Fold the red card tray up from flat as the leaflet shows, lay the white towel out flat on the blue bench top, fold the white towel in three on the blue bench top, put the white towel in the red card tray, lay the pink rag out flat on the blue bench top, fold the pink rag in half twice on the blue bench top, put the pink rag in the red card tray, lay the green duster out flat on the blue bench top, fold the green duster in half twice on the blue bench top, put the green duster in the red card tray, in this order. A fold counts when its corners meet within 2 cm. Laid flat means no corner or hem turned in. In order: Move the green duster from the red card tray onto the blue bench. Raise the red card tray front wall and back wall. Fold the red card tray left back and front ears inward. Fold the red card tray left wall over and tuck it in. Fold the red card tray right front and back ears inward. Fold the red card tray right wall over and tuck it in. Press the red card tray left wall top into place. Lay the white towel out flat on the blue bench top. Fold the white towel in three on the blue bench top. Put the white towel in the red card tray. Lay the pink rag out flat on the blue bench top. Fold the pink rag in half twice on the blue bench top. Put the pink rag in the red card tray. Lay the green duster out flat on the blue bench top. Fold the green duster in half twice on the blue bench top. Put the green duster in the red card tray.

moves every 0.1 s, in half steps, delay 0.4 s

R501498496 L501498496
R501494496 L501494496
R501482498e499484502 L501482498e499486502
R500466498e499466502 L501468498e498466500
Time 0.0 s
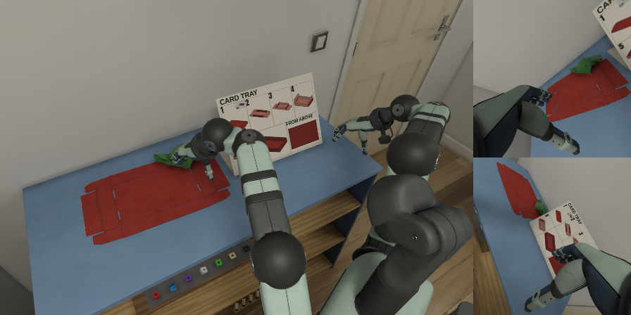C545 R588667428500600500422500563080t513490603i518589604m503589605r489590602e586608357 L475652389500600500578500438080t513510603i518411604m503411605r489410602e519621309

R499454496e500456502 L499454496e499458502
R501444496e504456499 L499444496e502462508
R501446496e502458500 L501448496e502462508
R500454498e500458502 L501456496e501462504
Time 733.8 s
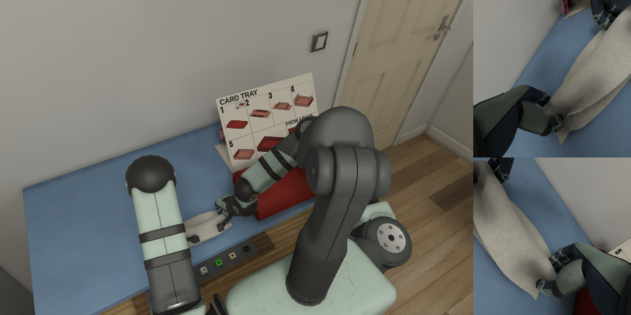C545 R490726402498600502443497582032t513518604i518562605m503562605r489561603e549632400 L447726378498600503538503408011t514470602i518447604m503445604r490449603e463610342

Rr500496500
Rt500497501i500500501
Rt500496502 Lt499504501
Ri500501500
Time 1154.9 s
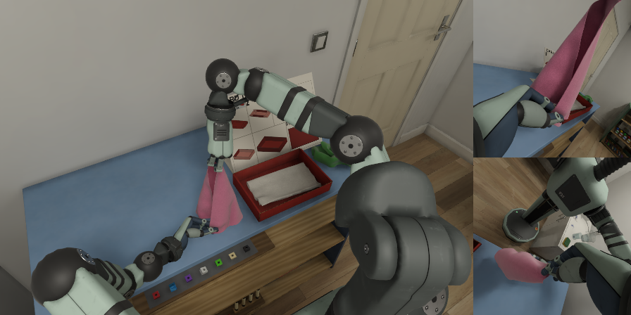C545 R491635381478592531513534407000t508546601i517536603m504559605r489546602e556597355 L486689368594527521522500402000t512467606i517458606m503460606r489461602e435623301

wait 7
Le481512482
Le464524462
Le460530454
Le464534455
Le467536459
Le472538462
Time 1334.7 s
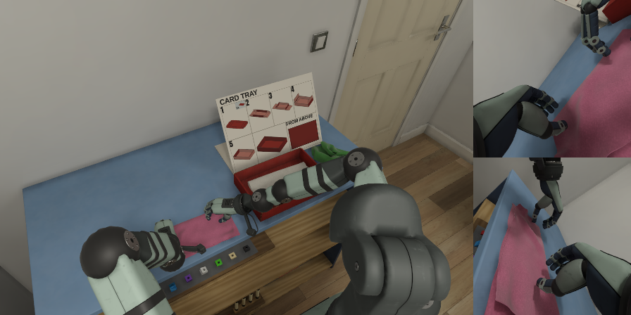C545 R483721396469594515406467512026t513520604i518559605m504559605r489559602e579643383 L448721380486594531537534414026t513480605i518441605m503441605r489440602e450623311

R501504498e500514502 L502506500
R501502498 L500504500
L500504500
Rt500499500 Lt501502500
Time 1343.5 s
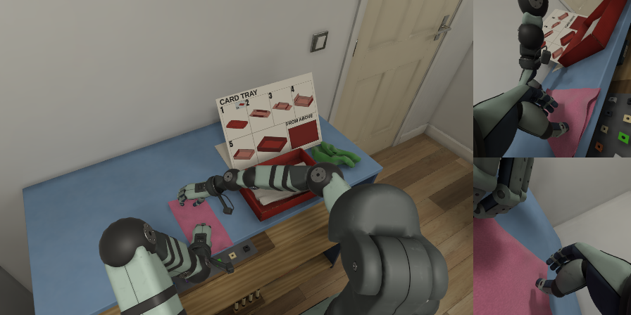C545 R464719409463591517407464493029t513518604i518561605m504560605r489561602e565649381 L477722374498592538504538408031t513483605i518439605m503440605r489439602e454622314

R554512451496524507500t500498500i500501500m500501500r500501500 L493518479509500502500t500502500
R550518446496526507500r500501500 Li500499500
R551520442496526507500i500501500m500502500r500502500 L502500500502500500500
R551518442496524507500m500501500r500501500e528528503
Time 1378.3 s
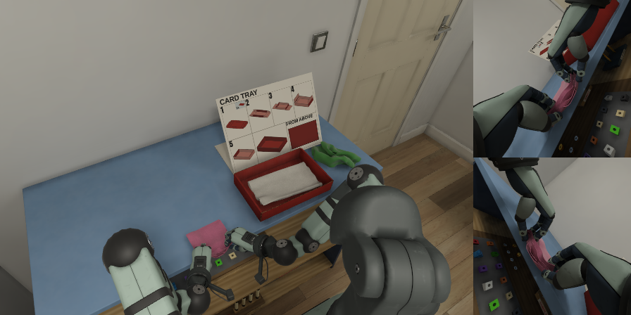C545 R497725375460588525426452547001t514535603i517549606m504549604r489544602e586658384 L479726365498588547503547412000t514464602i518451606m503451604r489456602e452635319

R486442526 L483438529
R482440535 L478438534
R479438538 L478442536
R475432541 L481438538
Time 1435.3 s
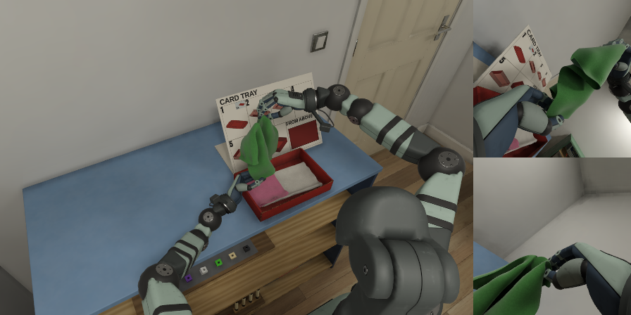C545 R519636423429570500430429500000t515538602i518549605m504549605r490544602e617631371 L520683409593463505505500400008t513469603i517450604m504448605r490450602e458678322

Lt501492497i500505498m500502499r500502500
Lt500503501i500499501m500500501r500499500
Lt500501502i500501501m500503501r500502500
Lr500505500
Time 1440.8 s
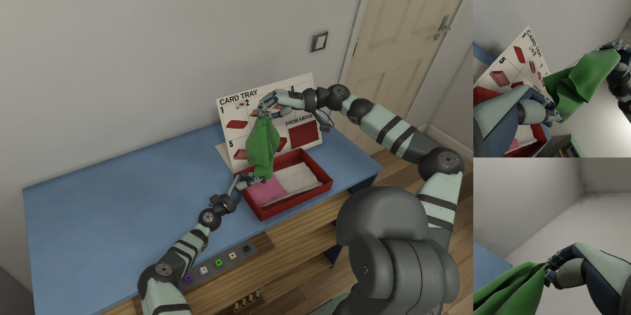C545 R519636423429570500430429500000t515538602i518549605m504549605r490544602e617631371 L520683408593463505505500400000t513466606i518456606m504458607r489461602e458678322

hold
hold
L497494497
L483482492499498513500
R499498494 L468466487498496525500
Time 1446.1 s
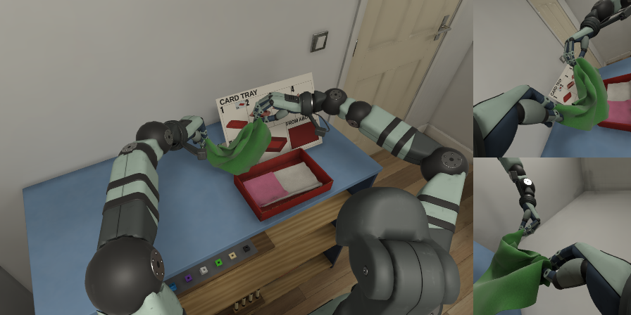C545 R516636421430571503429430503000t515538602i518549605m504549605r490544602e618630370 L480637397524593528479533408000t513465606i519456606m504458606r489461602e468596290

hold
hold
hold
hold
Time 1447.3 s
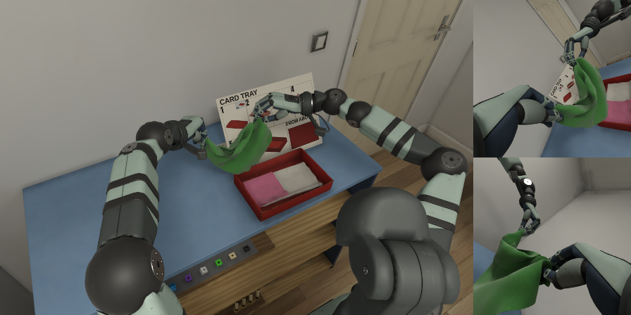C545 R516636421430571503429430503000t515538602i518549605m504549605r490544602e618630370 L480637397524593528479533408000t513465606i519456606m504458606r489461602e468596290

hold
hold
hold
hold
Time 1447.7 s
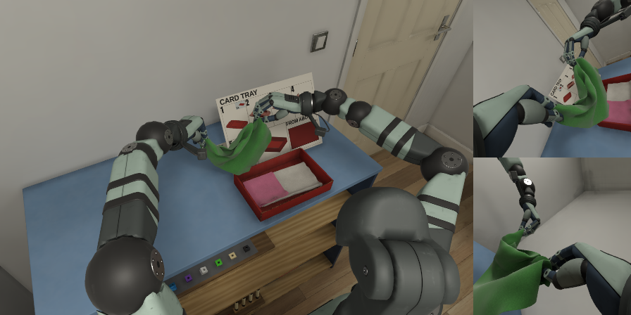C545 R516636421430571503429430503000t515538602i518549605m504549605r490544602e618630370 L480637397524593528479533408000t513465606i519456606m504458606r489461602e468596290

hold
hold
hold
hold
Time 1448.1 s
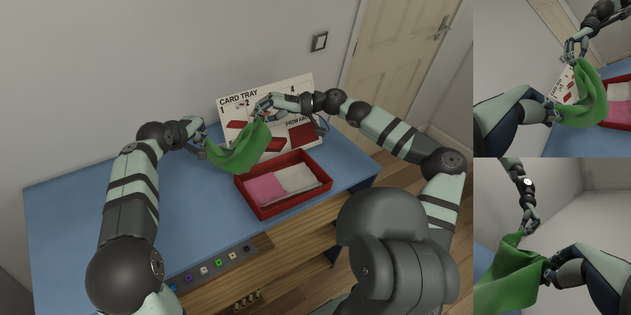C545 R516636421430571503429430503000t515538602i518549605m504549605r490544602e618630370 L480637397524593528479533408000t513465606i519456606m504458606r489461602e468596290

hold
hold
hold
hold
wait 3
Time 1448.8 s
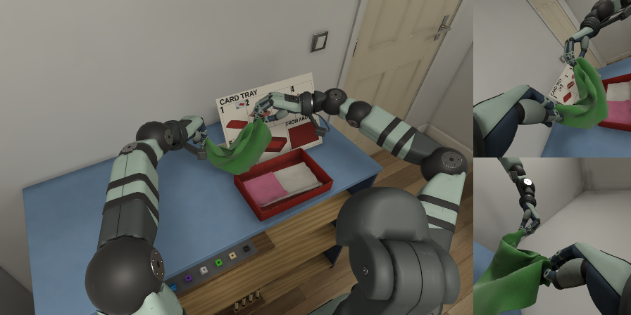C545 R516636421430571503429430503000t515538602i518549605m504549605r490544602e618630370 L480637397524593528479533408000t513465606i519456606m504458606r489461602e468596290

hold
hold
hold
hold
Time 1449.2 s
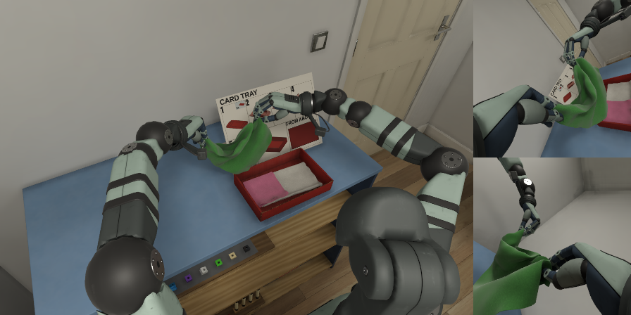C545 R516636421430571503429430503000t515538602i518549605m504549605r490544602e618630370 L480637397524593528479533408000t513465606i519456606m504458606r489461602e468596290

hold
hold
hold
hold
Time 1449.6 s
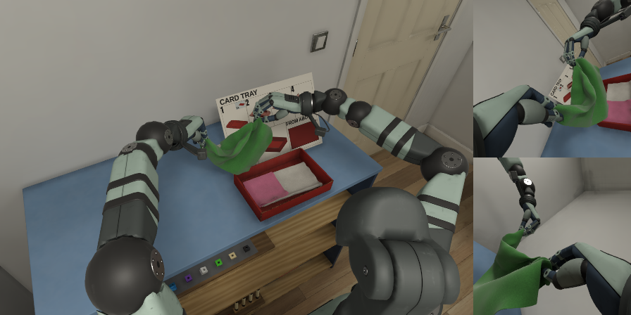C545 R516636421430571503429430503000t515538602i518549605m504549605r490544602e618630370 L480637397524593528479533408000t513465606i519456606m504458606r489461602e468596290

hold
hold
hold
hold
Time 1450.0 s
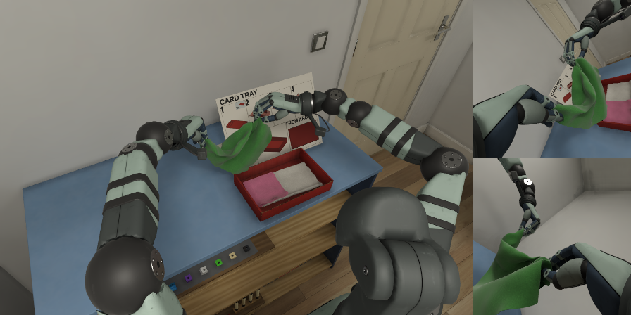C545 R516636421430571503429430503000t515538602i518549605m504549605r490544602e618630370 L480637397524593528479533408000t513465606i519456606m504458606r489461602e468596290

hold
hold
hold
hold
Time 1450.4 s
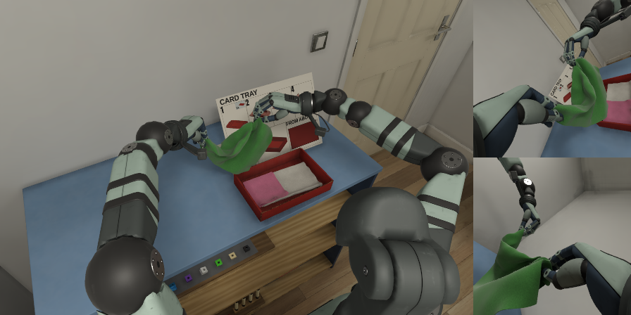C545 R516636421430571503429430503000t515538602i518549605m504549605r490544602e618630370 L480637397524593528479533408000t513465606i519456606m504458606r489461602e468596290

hold
hold
hold
hold
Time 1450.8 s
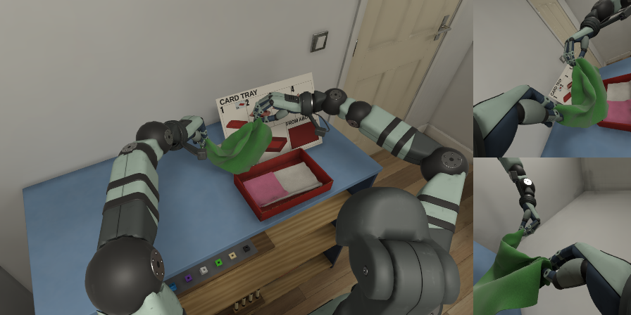C545 R516636421430571503429430503000t515538602i518549605m504549605r490544602e618630370 L480637397524593528479533408000t513465606i519456606m504458606r489461602e468596290

hold
hold
hold
hold
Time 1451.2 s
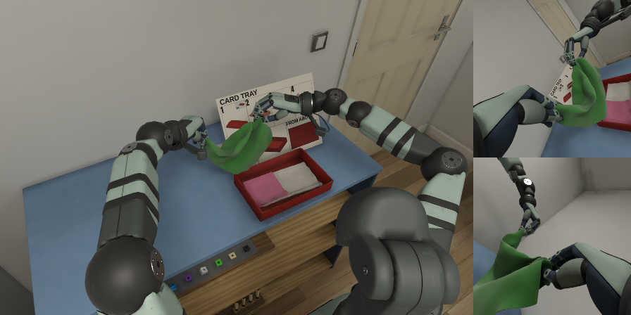C545 R516636421430571503429430503000t515538602i518549605m504549605r490544602e618630370 L480637397524593528479533408000t513465606i519456606m504458606r489461602e468596290

hold
hold
hold
hold
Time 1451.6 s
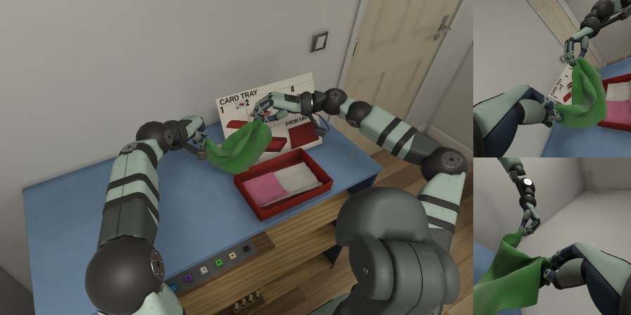C545 R516636421430571503429430503000t515538602i518549605m504549605r490544602e618630370 L480637397524593528479533408000t513465606i519456606m504458606r489461602e468596290

hold
hold
hold
hold
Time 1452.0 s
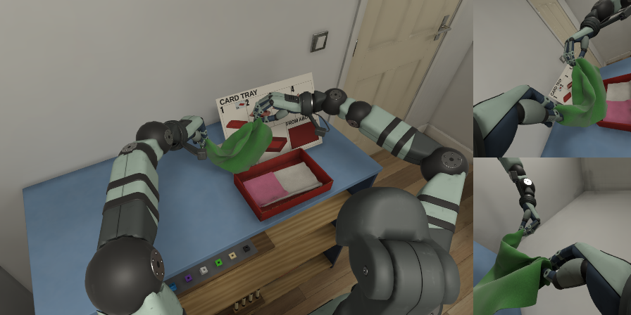C545 R516636421430571503429430503000t515538602i518549605m504549605r490544602e618630370 L480637397524593528479533408000t513465606i519456606m504458606r489461602e468596290

hold
hold
hold
hold
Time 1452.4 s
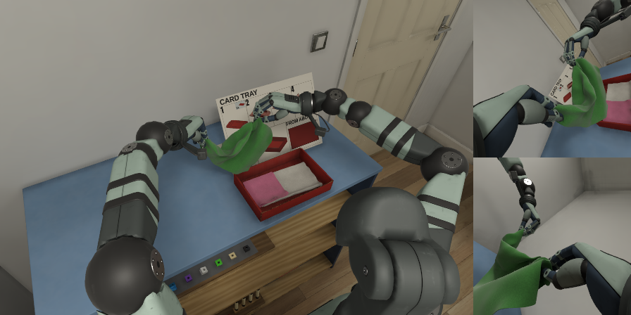C545 R516636421430571503429430503000t515538602i518549605m504549605r490544602e618630370 L480637397524593528479533408000t513465606i519456606m504458606r489461602e468596290

hold
hold
hold
hold
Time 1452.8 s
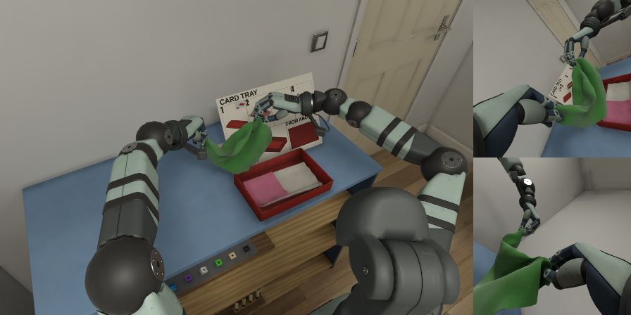C545 R516636421430571503429430503000t515538602i518549605m504549605r490544602e618630370 L480637397524593528479533408000t513465606i519456606m504458606r489461602e468596290

hold
R492506492497502503500 L501494496505504511500
R487514489495502505500 L503490495506508525500
R488516486493502506500 L503488495507510529500
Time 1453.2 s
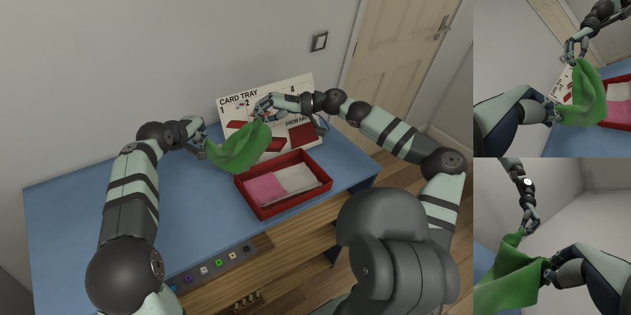C545 R516636421430571503429430503000t515538602i518549605m504549605r490544602e618630370 L480637397524593528479533408000t513465606i519456606m504458606r489461602e468596290

R488516484493504506500 L503488495507510529500
R486518485493504506500 L502490493507510529500
R484518485493502504500 L502490493507510529500
R484516485493502504500 L501490496507510529500
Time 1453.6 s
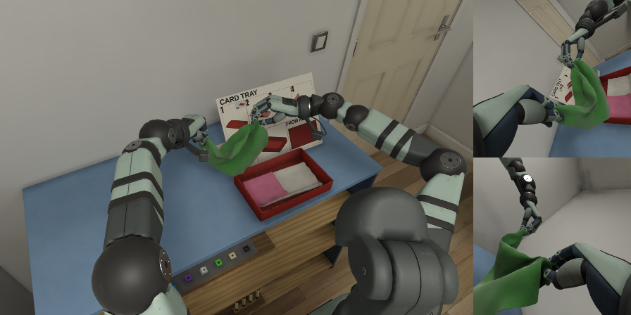C545 R514639419428569501431428507000t515538602i518549605m504549605r490544602e619632371 L480635397512594531470533410000t513465606i519456606m504458606r489461602e472594290

R484516485493504506500 L501490496507510529500
R488516486495504505500 L503490495507510529500
R488516486495502503500 L503488495507510529500
R488516486493502506500 L503490495507510529500
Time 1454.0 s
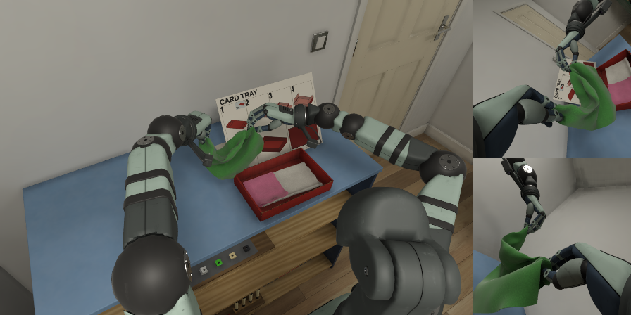C545 R511643417425566499434426512000t515538602i518549605m504549605r490544602e619634371 L480633397493593536456529415000t513465606i519456606m504458606r489461602e479592289

R486516485493502506500 L501490496507510527500
R486518487493504504500 L501492496511512526500
R484518487493504504500 L501494496515514525500
R486520487493504504500 L500496494514516523500
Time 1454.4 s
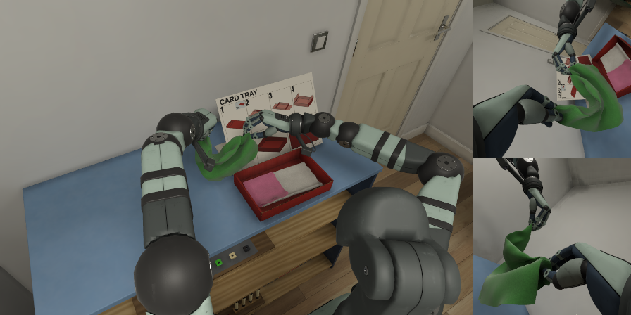C545 R508647415422563498438424517000t515538602i518549605m504549605r490544602e619636372 L480631397476587542444523420000t513464606i519455606m504458606r489461602e486591288

R488520484493502504500 L500496494514516523500
R488520486493502504500 L500496492514514523500
R487520489493504504500 L502496493514514523500
R486520487493504504500 L500496494514516523500
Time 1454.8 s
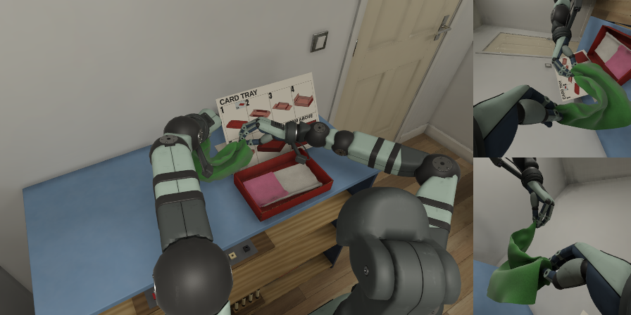C545 R505651412420560497441423524000t515538602i518549605m504549605r490544602e619639373 L480630397465577553432518429000t513464606i519455606m504459606r489461602e490590286

R486518487492502502500 L499496494514516523500
R486518487490502502500 L497496497516516523500
R487518489493504504500 L499496496516516523500e491498498
R492512494497502503500t499507497i499492497m500497499r500501500 L500496494515516525500
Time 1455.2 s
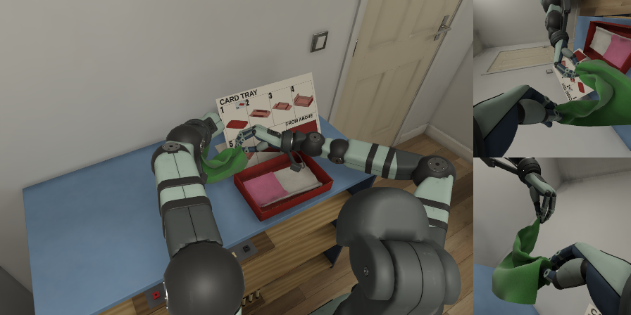C545 R503656410418558495444423529000t515538602i518549605m504549605r490544602e618641374 L480629397459564565422512439000t513464606i519455606m504459606r489461602e494589284

R495504495498500500500t498497501i499498499m499500500r500505500 L500494494514514523500
R497500497t498488503i499505500m499505501r500507499 L501496496508508515500
Rt498490502i500502500m500502500r500506500
R499500496499502502500t498488502i500506501m500505501r500507500 L499498496500502500500
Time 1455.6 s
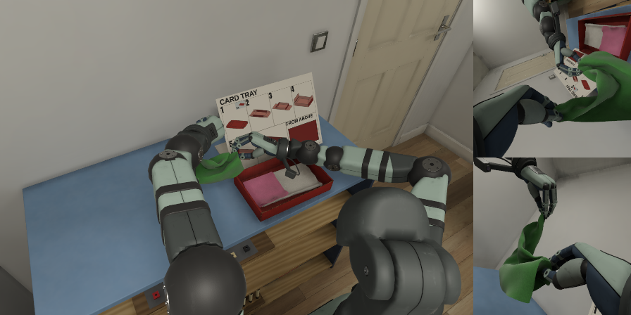C545 R500660409417556493446424535000t515537602i518549605m504549605r490545602e616642375 L480627397457548577414503450000t513464606i519455606m504459606r489461602e493589283

Rt499496500i500501500m500501500r500503500
Rt500496500i500504500m500504500r500505500
R499500496t501500500i500501500m500501500r500501500 L499500496
R499500496t500496500i500504500m500504500r500504500
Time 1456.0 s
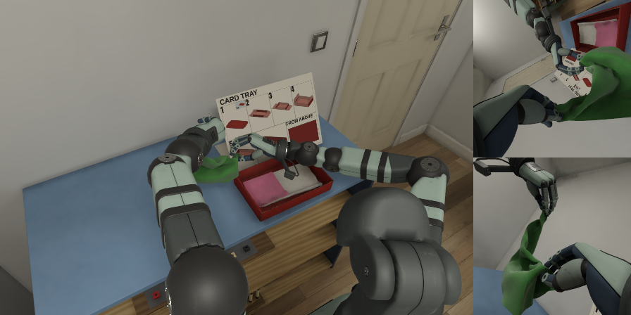C545 R500660409417555493446423536012t513527604i518552605m504552605r490552602e616643376 L480627397457543580412499453000t513464605i519455606m504459606r489461602e494589283

R499502496498500500500t500493500i500506500m500506500r500506500
R511506495492504502500t500490500i500510500m500509500r500509500e514514497
R527508493488508501500t500489500i500511500m500511500r500511500
R535508493486510501500t500490500i500510500m500510500r500510500
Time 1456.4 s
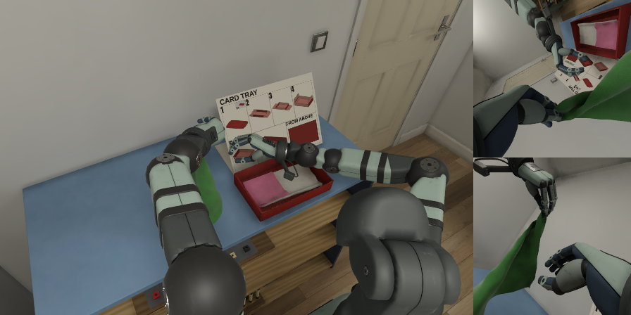C545 R500660409417555493447423536018t513524604i518555605m503555605r490556602e616643376 L480627397458543580411499454000t513464605i519455606m504459606r489461602e494589283

R535510491486510501500
R532512490486508501500
R534510489486508501500
R533510492486510501500
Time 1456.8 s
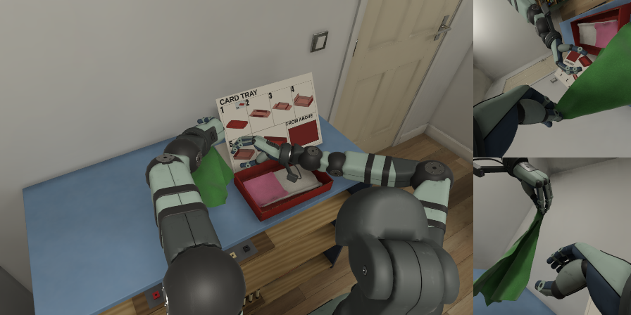C545 R505662408416553493450426545042t512512604i518567605m503567605r490567602e621645374 L480627397458543580411499454000t513464605i519455606m504459606r489461602e494589283

R533512492486510501500
R533512492486508503500
R531510490486508503500
R517504494
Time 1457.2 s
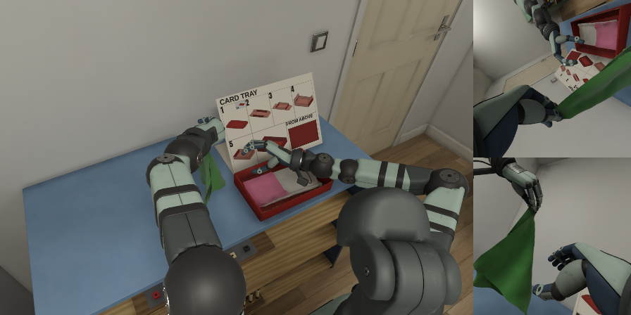C545 R512665407414551494454431556048t512509604i518570605m503570605r490570602e629648369 L480627397458543580411499454000t513464605i519455606m504459606r489461602e494589283

R505500495
hold
hold
hold
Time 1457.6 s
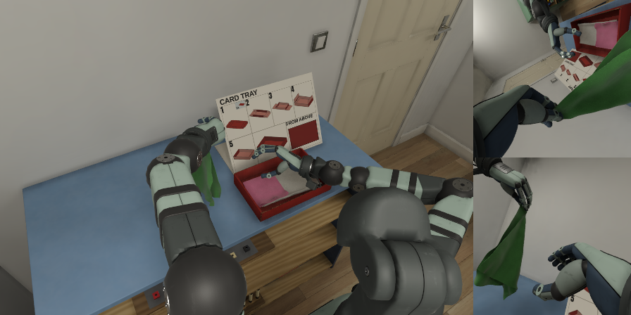C545 R518667406413549494459436565048t512509604i518570605m503570605r490570602e634651365 L480627397458543580411499454000t513464605i519455606m504459606r489461602e494589283

hold
hold
hold
hold
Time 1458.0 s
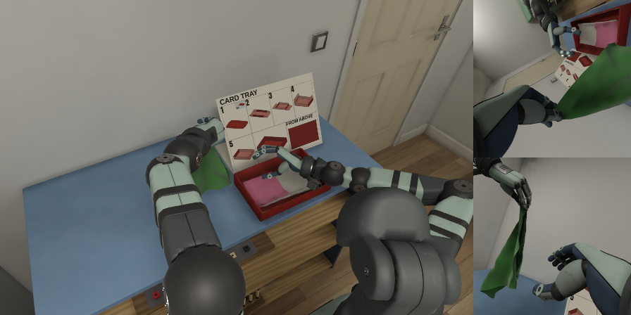C545 R518667406413549494459436565048t512509604i518570605m503570605r490570602e634651365 L480627397458543580411499454000t513464605i519455606m504459606r489461602e493589283

hold
hold
hold
hold
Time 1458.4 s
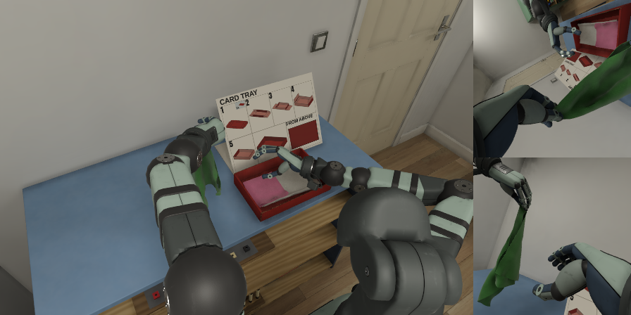C545 R518667406413549494459436564048t512509604i518570605m503570605r490570602e634651365 L480627397458543580411499454000t513464605i519455606m504459606r489461602e494589283

hold
hold
hold
hold
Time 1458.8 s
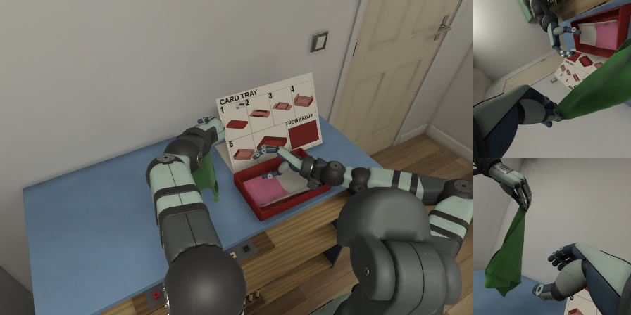C545 R518667406413549494459435564048t512509604i518570605m503570605r490570602e634651365 L480627397458543580411499454000t513464605i519455606m504459606r489461602e494589283

hold
hold
hold
hold
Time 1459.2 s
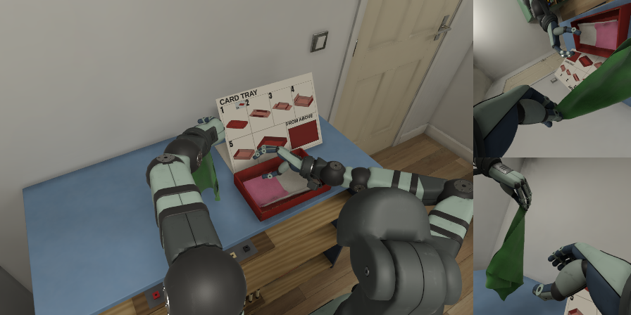C545 R518667406413549494459435564048t512509604i518570605m503570605r490570602e634651365 L480627397458543580411499454000t513464605i519455606m504459606r489461602e494589283

hold
hold
hold
hold
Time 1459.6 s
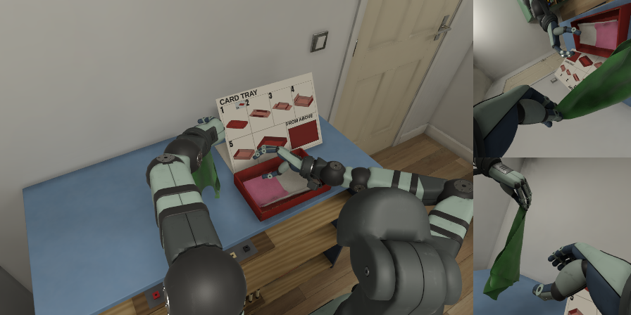C545 R518667406413549494459435564048t512509604i518570605m503570605r490570602e634651365 L480627397458543580411499454000t513464605i519455606m504459606r489461602e494589283

hold
hold
hold
hold
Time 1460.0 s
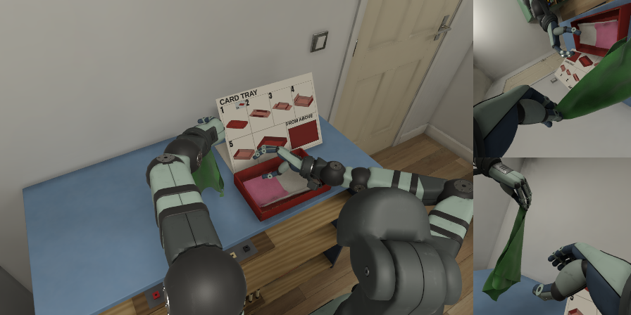C545 R518667406413549494459435564048t512509604i518570605m503570605r490570602e634651365 L480627397458543580411499454000t513464605i519455606m504459606r489461602e494589283

hold
hold
hold
hold
